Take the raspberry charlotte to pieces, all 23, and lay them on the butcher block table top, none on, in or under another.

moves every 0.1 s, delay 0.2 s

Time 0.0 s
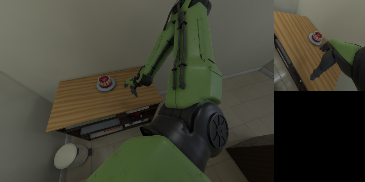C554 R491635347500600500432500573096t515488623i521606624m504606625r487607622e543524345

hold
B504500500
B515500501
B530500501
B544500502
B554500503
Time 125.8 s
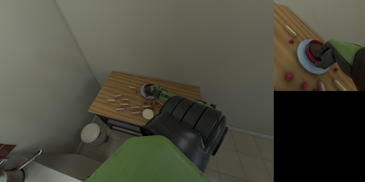C554 R537686375500599511500489599018t515531624i524563625m506563625r490540566e583610294

Rt500504500i500494500m500495500
R501501500t500505500i500494500m500495500
R500501500t500505500i500494500m500495500
R500501500t500505500i500494500m500495500
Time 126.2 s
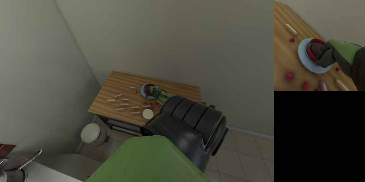C554 R536688375500599510500490599007t515536624i524557626m506557625r490540566e581612294

Rt500502499i499498499m500499499
R500501500t501512495i498494497m499495497r500500498
Rt503523490i497490495m499491494r500500497
Rt504527487i497487494m499488493
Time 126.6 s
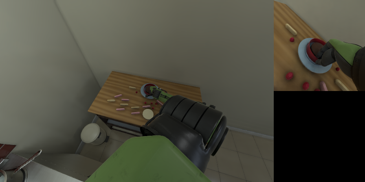C554 R537688375500599510500490599001t515538625i524553626m507554625r490540566e581612294

Rr500500497
R500496500i497487494m499488494r500500497
R499480501502499499500
R495467504504499499500r500501497
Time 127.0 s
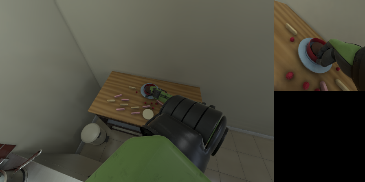C554 R537688375500599510500490599000t515541623i524553625m507553624r490541563e581612294

R479474519505498501500t503524489
R463491535506497503500
R453504544504496503500i496486494m497487493r500501497
R452509547503497502500
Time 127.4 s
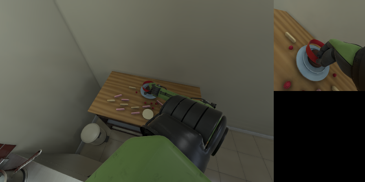C554 R531679381499599516498484599000t515541623i524553625m508554625r490541559e582609297

R455510545501498501500
R459509541500498500500
R465509535498498499500
R471512529497498498500
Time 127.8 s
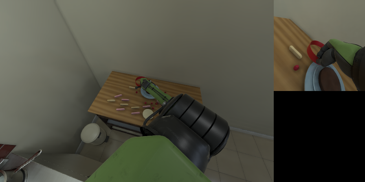C554 R512682399496598518495481598000t515541623i523554626m506553625r490542557e559621304

R481517520496499498500
R490521512495499498500
R497521505
R500518501498499499500
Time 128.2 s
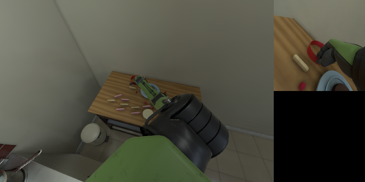C554 R501689409498599513492487599000t515541623i523554626m506553625r490542557e536620315

R502510499
R500503499500500500500
hold
R500500500
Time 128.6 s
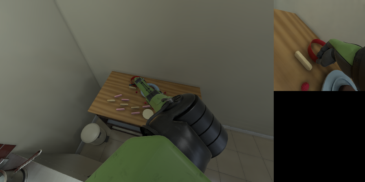C554 R500695410499599510491490599000t515541623i523553626m506553625r490542557e528618319

hold
Rt502519492i498489495m500491495r500501499
R500500500t501506498i500496499m500497499r500500499
R500501500t500499500i500501500m500501500r500499500
R500500500t500498500i500502500m500502500r500499501
R500498500t500497500i500503500m500503500r500500501
R501490499500501500500t500497500i500504500m500504500
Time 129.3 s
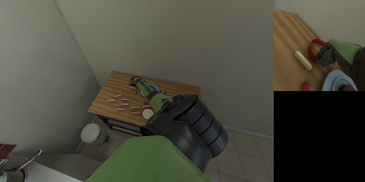C554 R501695410499599510491490599000t515539624i523554626m506553625r490542556e528617319

R504482498500503500500t500488500i500513500m499512500r500499504
R516481492499508500500t500481500i500519499m500520500r500499505
R530485485497513500500t500474501i500523500m500525501r500499505
R540490480495518501500t500472500i501526499m500527500r500499505
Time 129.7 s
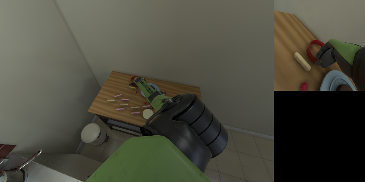C554 R501692409499599510493490599010t515534624i523560626m506559625r490542558e532619317

R544492478495521501500t500472500i501527500m500527500r500499504
R546494477496523501500t500477498i500520500m500523500
R545495477497523500500r500500502
R542496478498522499500i500506499
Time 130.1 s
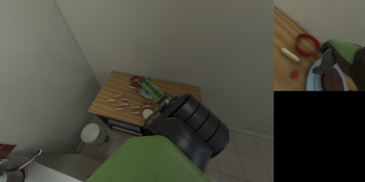C554 R516686402500600505517495598076t515501625i524592626m506592626r490540564e547621312

R536497482499518499500
R522498489500511499500
hold
R500500500
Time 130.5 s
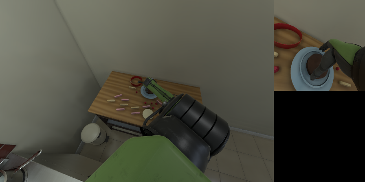C554 R534685393502600502547497588096t515488623i523604625m506606626r490540566e559619307

hold
hold
hold
R500507499499500500500
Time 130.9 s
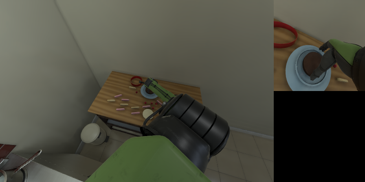C554 R536684392502600502550497587096t515488623i524604625m506606626r490540566e561618307

R500514499498500501500
R500516500
R500513500499500501500
R500509499500500501500
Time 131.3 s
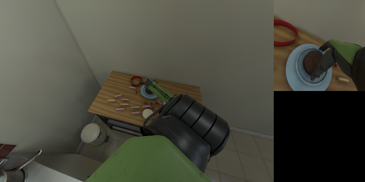C554 R536687392502600501550499587096t515488623i524604625m506606626r490540566e559619307

R500504500
R501501500
R500500500500500500500
Rt500501500
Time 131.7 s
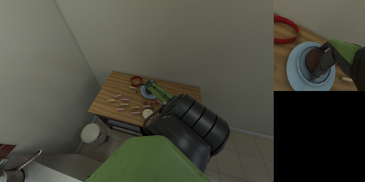C554 R536691392500600500550500587096t515487623i524604625m506606626r490540566e558620307

hold
Ri500496500m500496499
Ri500495500m500490499
Rt500508502i500499500m500501500
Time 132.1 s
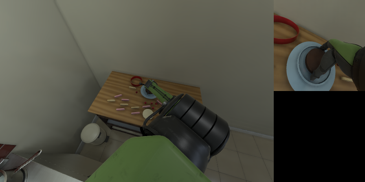C554 R536691392500600500550500587096t515488623i524604625m506606626r490540566e558620307

Rt500516504i500501500m500501501r500500498
Rt501523504i500499500m500500501r500500497
Rt501521504i500495502m500495501
Rt501517503i499491503r500500497
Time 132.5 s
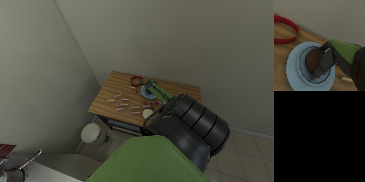C554 R536691392500600500550500587096t514491624i524603625m506603626r490540565e558620307

Rt501515503i499490503m500495501r500500497
hold
Rt502515503r500501497
R501501500
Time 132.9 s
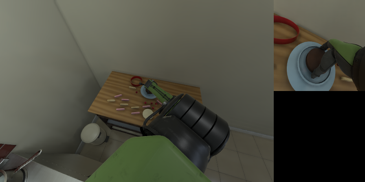C554 R536691392500600500550500587096t514492624i524604625m506602626r490540561e557620307

R502499499
R508488497503498498500t503516502r500501497
R517477493505496496500
R532479485506493494500
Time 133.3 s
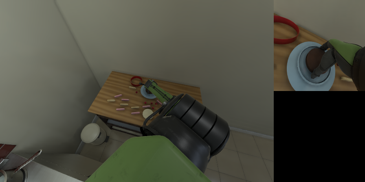C554 R536691391500600500549500587096t515492624i524604625m506602626r490541559e558620307

R545490478505491494500r500501499
R553500474503489494500
R554504474501489495500
R554506475499489496500t500515503i499490503
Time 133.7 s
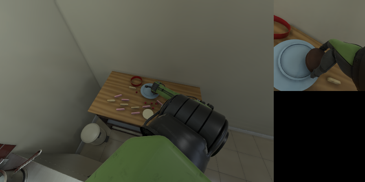C554 R552684385508599509539489591095t516493624i524604625m506602626r490543556e575613302

R555507475497489496500
R555507475495489497500
R556506475493491498500
R555505475492494499500
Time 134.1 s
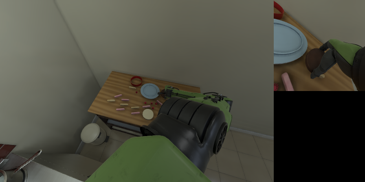C554 R575686374513599508523489597096t515491624i524603625m506601627r490543556e593596298

R554505476492497501500
R548506478494502503500
R543508481496506505500
R532513485500511506500
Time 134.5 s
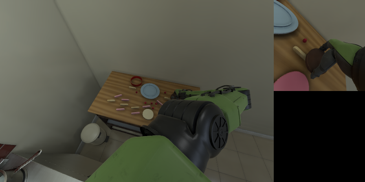C554 R598689364512599499515500599096t515491624i524603625m506601627r490543556e600583299

R522517490502513507500
R510519495503510506500
R504517498503506503500
R500510500
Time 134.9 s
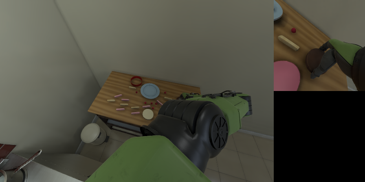C554 R610695359502600498530501595096t515491624i524603625m506601627r490543556e601586294

hold
R499500501
R499500500500500500500
hold
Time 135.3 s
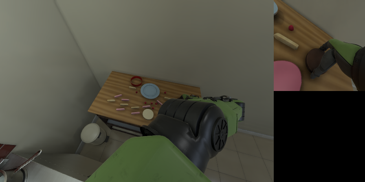C554 R610699359500600500533500594096t515491624i524603625m506601627r490543556e599592291

hold
hold
R499501500
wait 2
Rt500512502i499493502m500498500
Rt500504501i500498501m500499500
Rt500499500i500501500m500501500
R500498499t500498499i500502499m500501500
R500488500499500500500t500498499m500501500
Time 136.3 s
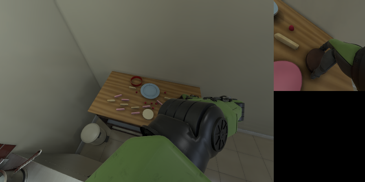C554 R610699359500600500533500594096t514490624i523603625m506601626r490543556e599592292

R500477501498500500500
R499468501495496499500t500497500m500501500r500499501
R498467502492492498500t501499500i500501500m500502499r500499505
R496475503491487501500m500503499
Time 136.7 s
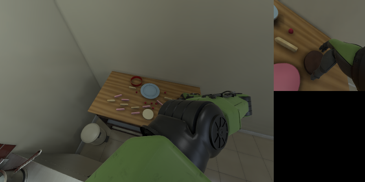C554 R610692359500600498532502595096t514488623i523605624m506602626r490543556e601586294

R496484503490485505500r500499505
R498488503492487509500m500502500r500499505
R499488504494490511500m500501500r500499505
R496485506494491512500
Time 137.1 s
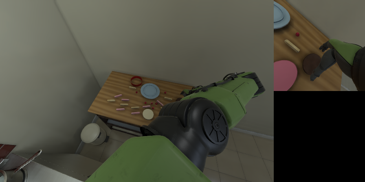C554 R609683360499599485514515598096t515487623i523606624m506605626r490541562e602570306

R491481510495489512500
R478475521496485510500
R467472531498483508500
R460473537503486509500
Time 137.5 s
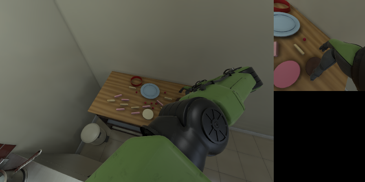C554 R605676363485596476496524597096t515487623i523605624m506606626r490541566e600567310

R459476536507492511500
R465479531509497512500
R474484523508499511500
R485492513505500508500
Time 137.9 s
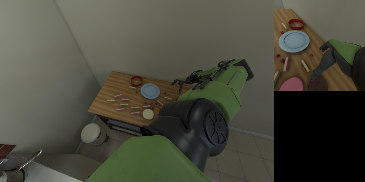C554 R589665378476595478476517596096t515487623i523605624m506606626r490541566e595564317

R494498505
hold
hold
hold
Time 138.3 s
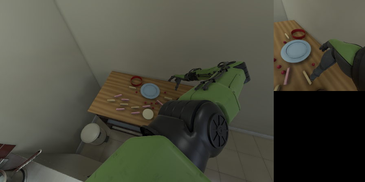C554 R583662383468593483474509596096t515487623i523605624m506606626r490541566e595566317

hold
hold
hold
hold
hold
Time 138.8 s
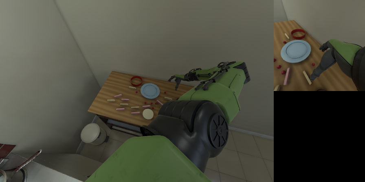C554 R583662383468593483474509596096t515487623i523605624m506606626r490541566e595566317

hold
hold
hold
hold
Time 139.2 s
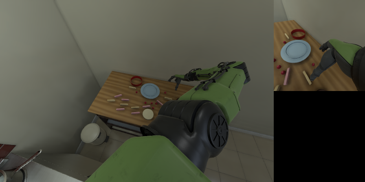C554 R583662383468593483474509596096t515487623i523605624m506606626r490541566e595566317

hold
hold
hold
hold
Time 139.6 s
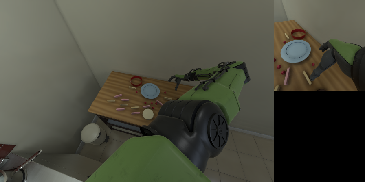C554 R583662383468593483474509596096t515487623i523605624m506606626r490541566e595566317

done
